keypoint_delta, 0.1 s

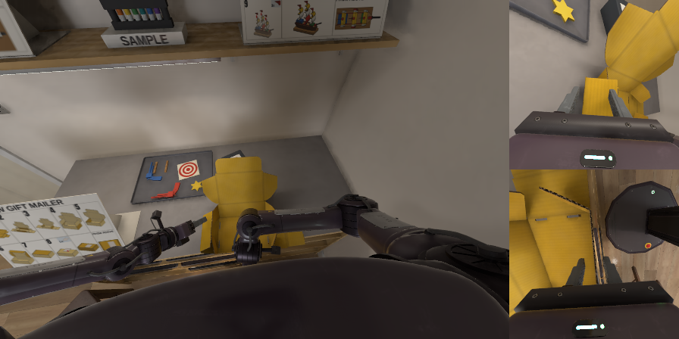R -20 725 126, -1 99 16, 8 16 -98, 35. L -229 691 227, 44 67 60, 81 -59 7, 55. Base. Head -9 54. Camera 1589, 0 81 58, 100 0 0

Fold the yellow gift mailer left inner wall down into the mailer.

R499474497500499500500499500 L500500500
